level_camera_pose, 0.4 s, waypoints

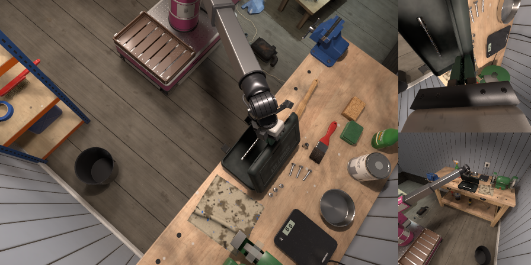R 342 873 226, 42 83 -35, 64 -55 -53, 5. Camera 1081, 9 96 27, 100 -9 0
R585718306542583465564445447005

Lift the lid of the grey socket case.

R587717305538587468567450445000
